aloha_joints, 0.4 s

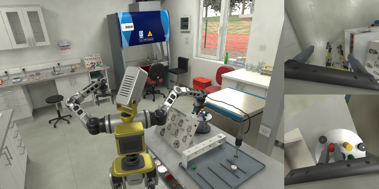R joints 110 34 115 55 72 73 85, 403 -659 179, 28 6 -96, 19 -98 -1, 17. L joints 107 39 -74 99 -71 114 -114, 407 166 372, 0 0 -100, 0 -100 0, 110. Torso joints 490. Base. Camera -980 9 1004, 92 -10 -39, -14 -99 -7
[1.866, 0.682, -1.289, 1.723, -1.248, 1.984, -1.998, 1.00, 1.914, 0.588, 2.010, 0.959, 1.249, 1.280, 1.486, 0.16, 0.490, 0.000, 0.000, 0.000]

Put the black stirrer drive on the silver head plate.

[1.866, 0.682, -1.289, 1.722, -1.248, 1.985, -1.998, 1.00, 1.914, 0.588, 2.010, 0.961, 1.249, 1.278, 1.483, 0.26, 0.490, 0.000, 0.000, 0.000]
